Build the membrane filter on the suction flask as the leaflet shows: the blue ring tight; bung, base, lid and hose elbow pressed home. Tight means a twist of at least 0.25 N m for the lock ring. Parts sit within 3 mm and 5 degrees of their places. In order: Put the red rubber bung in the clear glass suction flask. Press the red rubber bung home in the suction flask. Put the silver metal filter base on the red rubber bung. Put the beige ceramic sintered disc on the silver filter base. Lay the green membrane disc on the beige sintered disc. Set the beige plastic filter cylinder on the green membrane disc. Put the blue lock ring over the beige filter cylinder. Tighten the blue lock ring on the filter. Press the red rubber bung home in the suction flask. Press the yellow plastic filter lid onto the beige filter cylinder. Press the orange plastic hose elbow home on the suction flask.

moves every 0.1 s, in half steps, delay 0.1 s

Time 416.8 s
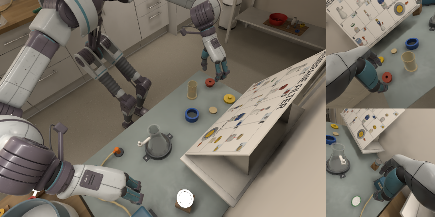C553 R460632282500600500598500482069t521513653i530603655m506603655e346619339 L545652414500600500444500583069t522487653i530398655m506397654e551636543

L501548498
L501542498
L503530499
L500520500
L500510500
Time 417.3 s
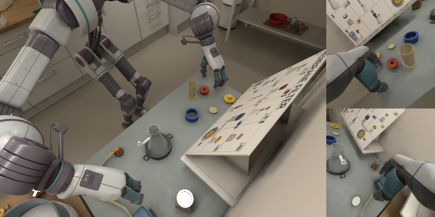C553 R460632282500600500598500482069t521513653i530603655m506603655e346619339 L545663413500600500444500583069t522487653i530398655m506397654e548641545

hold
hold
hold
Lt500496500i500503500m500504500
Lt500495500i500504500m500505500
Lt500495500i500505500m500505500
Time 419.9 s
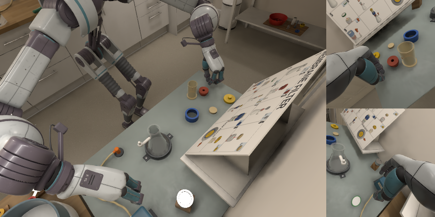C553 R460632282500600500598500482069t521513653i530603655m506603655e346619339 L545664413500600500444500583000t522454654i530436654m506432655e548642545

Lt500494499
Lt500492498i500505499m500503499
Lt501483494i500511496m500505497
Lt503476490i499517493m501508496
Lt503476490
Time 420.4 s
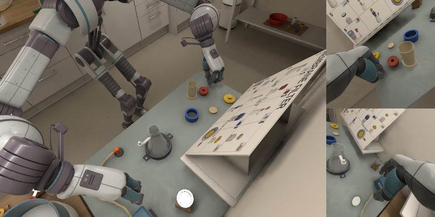C553 R460632282500600500598500482069t521513653i530603655m506603655e346619339 L545664413500600500444500583000t521448653i530436655m506439653e548642545

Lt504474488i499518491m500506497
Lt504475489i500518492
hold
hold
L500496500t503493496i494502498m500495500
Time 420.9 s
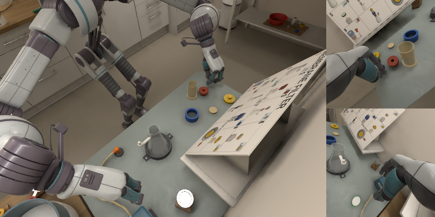C553 R460632282500600500598500482069t521513653i530603655m506603655e346619339 L545664413500600500444500583000t520443651i536442653m505439653e548642545

L499490502500502500500t501519503i495479503m499474504
L497480501500504500500t501540503i496460502m499468503
L497474501500506500500t503536504i499467502m501470500e512482499
L496470498500512500500t501526500i498479499m502483498
L496470495500516500500t500511499i499491499
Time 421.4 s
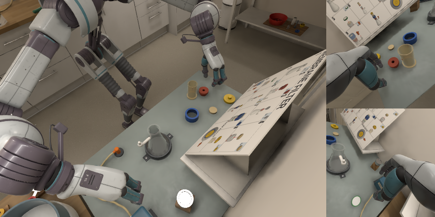C553 R460632282500600500598500482069t521513653i530603655m506603655e346619339 L545660414500600500447500585054t521478654i531405656m505403655e549640545

L493470487500518500500m500497500
L488476480500518500500t500502500i500498500
L482484474500520500500
L479492472500520500500
L477496472502520501500
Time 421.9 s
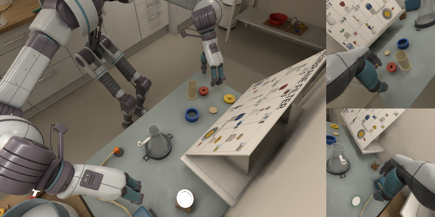C553 R460632282500600500598500482069t521513653i530603655m506603655e346619339 L542654409500600500462500592067t521486653i530398655m506399654e551636542

L477498472500518500500
L475498471499518502500
L477502472499518502500
L482506474500516500500
L487512482500510500500
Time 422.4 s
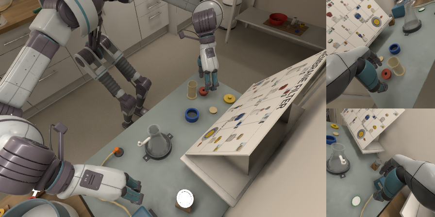C553 R460632282500600500598500482069t521513653i530603655m506603655e346619339 L536654402500600500477500597067t521486653i530398655m506399654e552636535

L493514492
L496514498
hold
hold
hold
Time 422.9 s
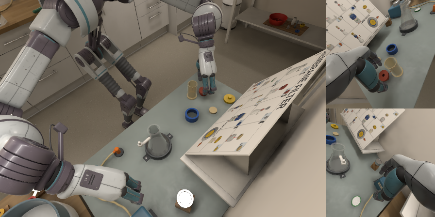C553 R460632282500600500598500482069t521513653i530603655m506603655e346619339 L534657400500600500480500598067t521486653i530398655m506399654e551637533

hold
L500502500
L500506500
L500510500
L499514497
L499516497e498502504
L498518499
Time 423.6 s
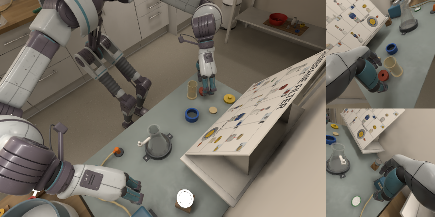C553 R460632282500600500598500482069t521513653i530603655m506603655e346619339 L534658400500600500480500598067t521486653i530398655m506399654e551638533

L500516500498500499500
L501516498
L502512496
L500510496
hold
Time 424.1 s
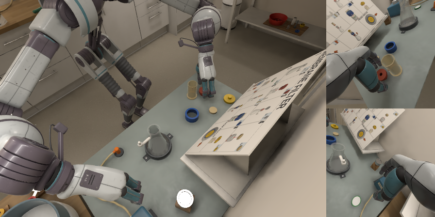C553 R460632282500600500598500482069t521513653i530603655m506603655e346619339 L534662400500600500480500598067t521486653i530398655m506399654e550639534

hold
hold
Lt500498500i500502500m500502500
Lt500494500i500505500m500505500
hold
Lt500496500i500505500m500505500
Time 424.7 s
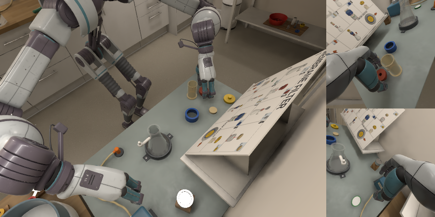C553 R460632282500600500598500482069t521513653i530603655m506603655e346619339 L534663399500600500480500598059t521482653i530402655m506403654e549640534

Lt500496500i500505500m500505500
Li500506500m500505500
Lt500496500i500506500m500505500
Lt500496500i500506500m500505500
Lt500496500i500506500m500505500
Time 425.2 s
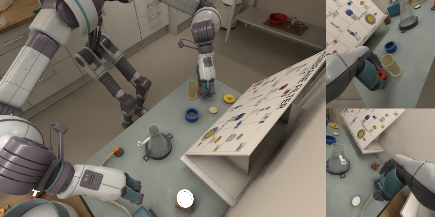C553 R460632282500600500598500482069t521513653i530603655m506603655e346619339 L534663399500600500480500598047t522477653i530410655m506410654e549640534

Lt500496500i500506500m500505500
Lt500496500i500506500m500505500
Lt499500500i500501500m500501500
Lt500496499i500503499
Lt500492498i500505498m500501499
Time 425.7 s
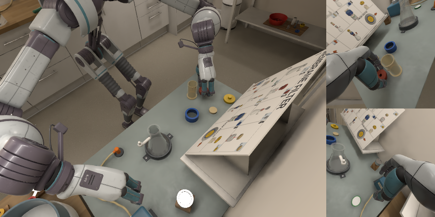C553 R460632282500600500598500482069t521513653i530603655m506603655e346619339 L534663399500600499480500598040t521475654i530415655m506414655e549640534

Lt501490498i500506498m500502499
Li500506499m500503499
hold
hold
L499488502
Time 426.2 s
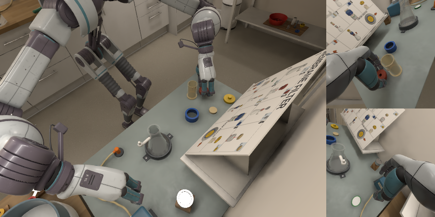C553 R460632282500600500598500482069t521513653i530603655m506603655e346619339 L534663399500600500480500598038t521473653i530416655m506415654e549640534

L499474502
L500454500
L499442497
L500430496
L500424496e520458476
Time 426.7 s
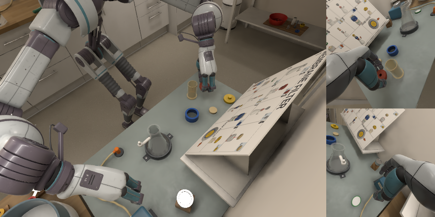C553 R460632282500600500598500482069t521513653i530603655m506603655e346619339 L534652399500600499480501598038t521473653i530416655m506415654e552635531

L497420494
L490422493
L476432480
L466444466500496500500
L458458452500492500500
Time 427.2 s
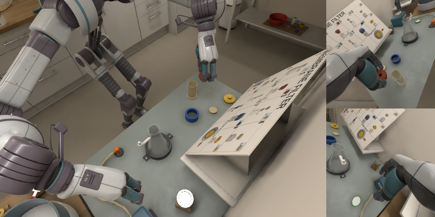C553 R460631282500600500598500482069t521513653i530603655m506603655e346619339 L531635397500600499480501598038t521473653i530416655m506415654e555627525

L455470444501490498500
L453478440501490498500
L451480439500490500500e488478421
L451478439500490500500
L448478440500490500500
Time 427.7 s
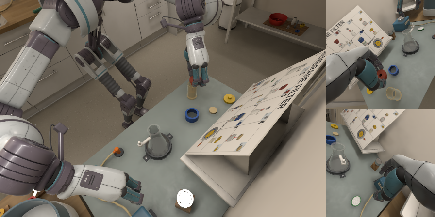C553 R460632282500600500598500482069t521513653i530603655m506603655e346618339 L520628382500600500471500596038t521473653i530416655m506415654e553623506

L446482439500490500500
L448484440498490499500
L447482437498490499500
L446482437498490499500
L444484436500490500500e467474423
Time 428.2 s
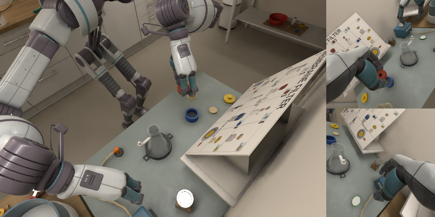C553 R460632282500600500598500482069t521513653i530603655m506603655e346618339 L506623365500600500462500592038t521473653i530416655m506415654e546617482

L445486438500492500500
L446484439498490499500
L448486440498490499500e469460435
L450488437498490499500e479428443
L451488435498490499500t500497500i500503500m500502500e481406447
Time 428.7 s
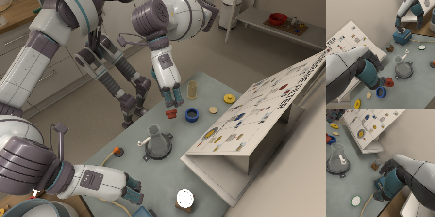C553 R460632282500600500598500482069t521513653i530603655m506603655e346619339 L492620350500600500454500589026t522465652i530421654m506417654e538607465

R500500500 L503500504500500500500t499504502i500498501m500500501e501504503
Lt499501502i500501501m500503501
Lt499498501i500503501m500504501
Lt500494500i500505500m500505500
Lt500494500i500506500m500506500
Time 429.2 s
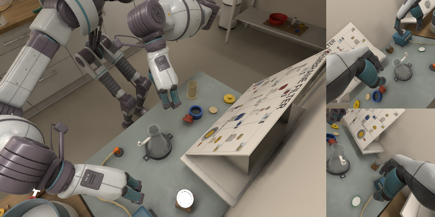C553 R461631282500600500598500483069t521513653i530603655m506603655e346619339 L493620350500600500454500589021t521464653i530425655m506421655e538607465

Lt500495500i500506500m500506500
Lt500495500i500506500m500506500
Lt500495500i500507500m500506500
Lt500495500m500506500
Lt500495500m500506500
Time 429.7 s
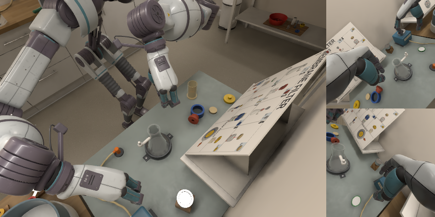C553 R460632282500600500598500482069t521513653i530603655m506603655e346619339 L493620350500600500454500589005t522457653i530433655m506430655e538607465

Lt500496500
Lt499505501i500490502m501507495
Lt499525503i498468504m502515479
L500500500t500541503i495450501m502515457
Lt501545499i495454497m502504450
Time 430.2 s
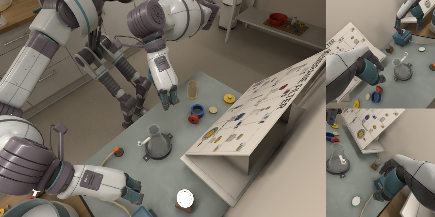C553 R460632282500600500598500482069t521513653i530603655m506603655e346619339 L493620350500600500454500589019t521469656i529412659m507447639e538607465

Lt501532496i494473495m501497467
Lt500521495i496485495
Lm500498495
Li499494498
hold
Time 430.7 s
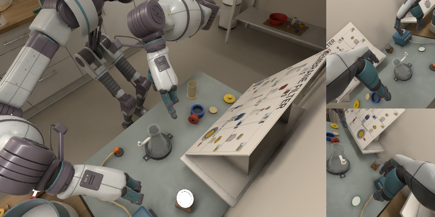C553 R460632282500600500598500482069t521513653i530603655m506603655e346619339 L493620350500600500454500589082t521513652i522376654m509447595e538607465

hold
hold
hold
Lm500500499
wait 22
L508504502501496498500t500493502i500502501e507490504
L518508505501492498500t500489502i500505502e513478509
L529514509504486497500t500487501i500508501e519468515
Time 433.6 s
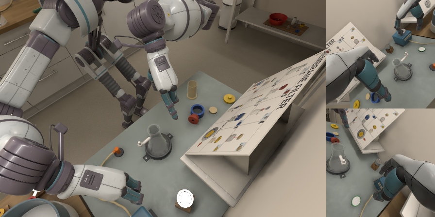C553 R460632282500600500598500482069t521513653i530603655m506603655e346619339 L493620350500600500454500589083t521512652i522372653m509446593e538607465

L539516512505482496500t500488500i500510501
L546524516506476494500t500491499i500509499
L552526517506474494500t500491500i500506499e509498512
L557530517506472494500t500491500i500506499
L557532517507472492500t500494500i500508500e511478513
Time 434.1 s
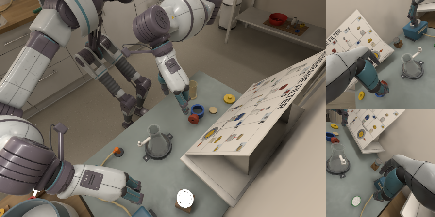C553 R460632282500600500598500482069t521513653i530603655m506603655e346619339 L503625354503600504439499579057t522494653i522387655m509446593e541603468

L551538514507472492500i500510500e511466508
L548542512507472492500t500497500i500505500
L538556509506472494500t500497500i500505500
L530558503506472494500e487516486
L518566501506476494500t499500500i500501500
